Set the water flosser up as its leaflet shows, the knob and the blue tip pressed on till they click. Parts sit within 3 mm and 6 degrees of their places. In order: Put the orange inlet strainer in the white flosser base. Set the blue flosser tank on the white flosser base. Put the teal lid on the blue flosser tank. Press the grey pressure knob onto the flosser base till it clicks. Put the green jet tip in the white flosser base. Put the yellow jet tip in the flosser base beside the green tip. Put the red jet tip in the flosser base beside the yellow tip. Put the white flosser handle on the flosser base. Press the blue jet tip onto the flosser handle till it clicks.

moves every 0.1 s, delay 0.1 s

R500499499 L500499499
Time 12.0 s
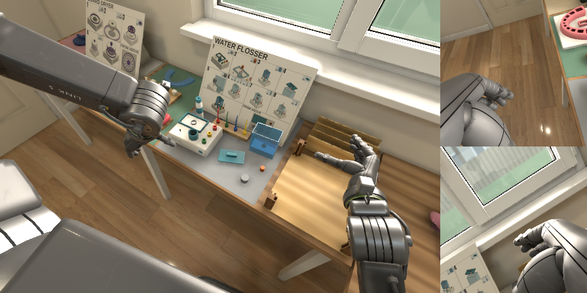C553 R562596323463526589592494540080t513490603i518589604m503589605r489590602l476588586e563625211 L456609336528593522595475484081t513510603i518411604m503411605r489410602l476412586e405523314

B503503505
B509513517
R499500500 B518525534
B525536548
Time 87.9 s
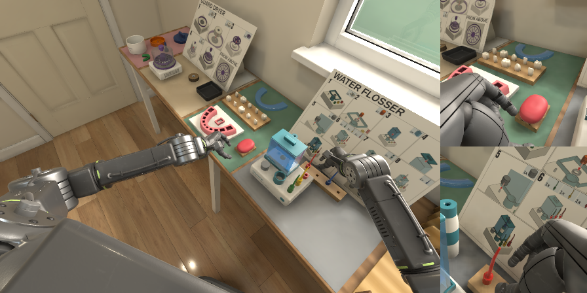C553 R578648347468592522558501581013t513522604i512557606m505537561r492534555l482533550e588610243 L504643357564577499499499400024t513486604i513436605m505463562r492466556l482467550e409601299

R502507504
R501503501
hold
hold
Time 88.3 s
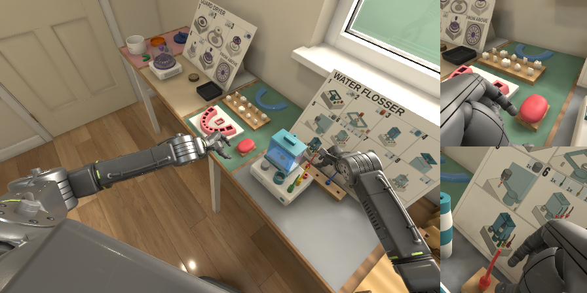C553 R580652350471593521559500581012t513522604i512557606m505536562r492534555l482533550e586610246 L504643357564577499499499400024t513486604i513436605m505463562r492466556l482467550e409601299

hold
R496507502
R493516504
R490523506
R490525506
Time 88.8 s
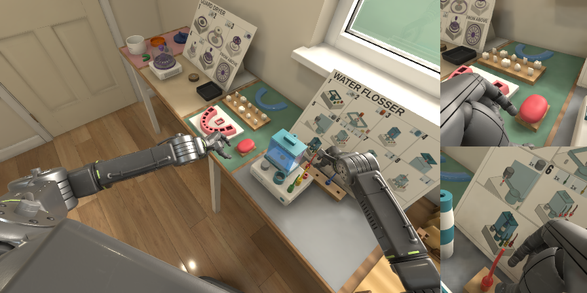C553 R578655351471593521559500581012t513522604i512557606m505536562r492534555l482533550e584611248 L504643357564577499499499400024t513486604i513436605m505463562r492466556l482467550e409601299

R491522505
R493516503t500503500i500496500
R496510501t500505500i501494500
Ri501493500
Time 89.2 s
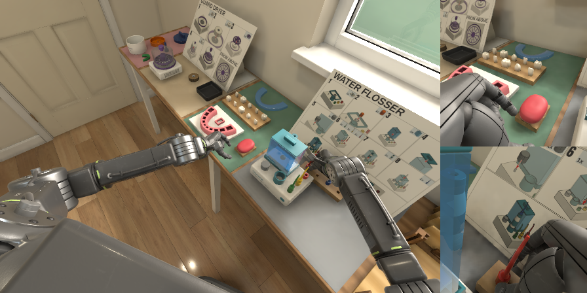C553 R576661353471593521559500581011t513522604i512557606m505536562r492534555l482533550e581612249 L504643357564577499499499400024t513486604i513436605m505463562r492466556l482467550e409601299

Rt500504500i501493500
Rt500504500i500494500
Rt500502499i500496498
Rt501507498i501493497m500500499r500500499l500500499
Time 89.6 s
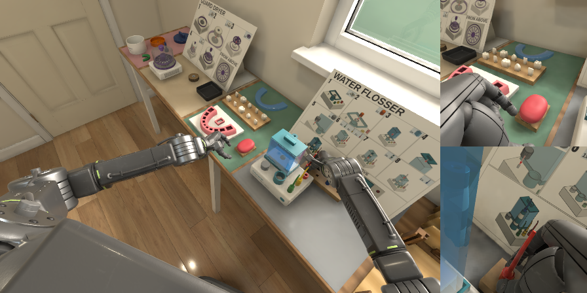C553 R575662353471593521559500581004t513526605i513551606m505536562r492534555l482533550e580612250 L504643357564577499499499400024t513486604i513436605m505463562r492466556l482467550e409601299

Rt501512496i502489495m500500497r500500497l500500498
Rt501513496i502489496
Ri502489496m500500497l501500498
Rm500500497r500500498l501500498
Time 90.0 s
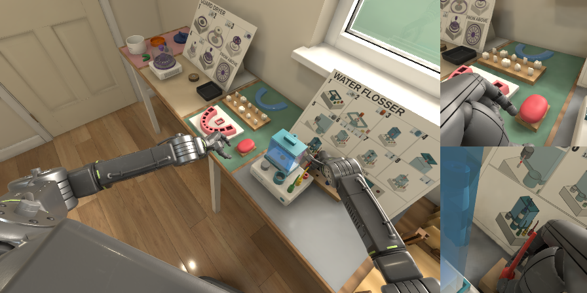C553 R575662353471593521559500581003t513527604i513549605m505537560r492534553l482533548e580612250 L504643357564577499499499400024t513486604i513436605m505463562r492466556l482467550e409601299

Rr500500498
Rm500500497r500500498l500500498
hold
Rm500500498r500500498l500500498
R501499499m500500498r500500498
hold
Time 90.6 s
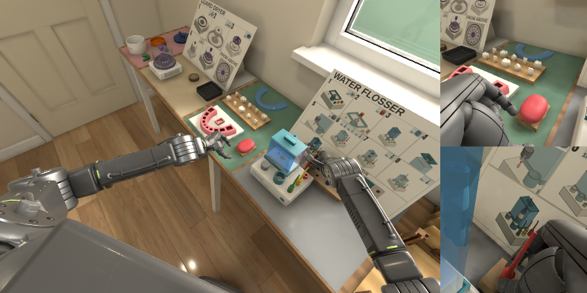C553 R575662353471593521559500581003t513527604i514549605m506537554r492534549l482533544e580612250 L504643357564577499499499400024t513486604i513436605m505463562r492466556l482467550e409601299

hold
R501492499m500501499r500501499l500501499
R500485498
R499476497500499500500
R497469494500497500500
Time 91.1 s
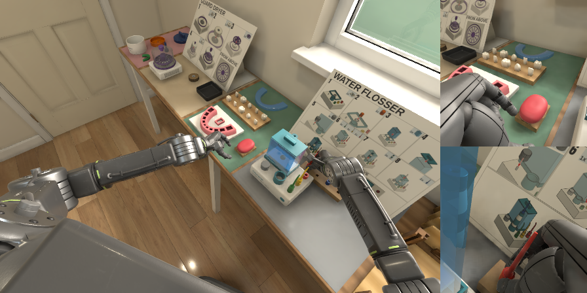C553 R576661353471593521559500581004t513527604i514549605m506538553r492534548l482534543e581612249 L504643357564577499499499400024t513486604i513436605m505463562r492466556l482467550e409601299

R493462487500496500500m500500499r500501499l500501499
R488457480500495500500e518496486
R485462476500495500500
R485471476499495500500 L500499499501500500500
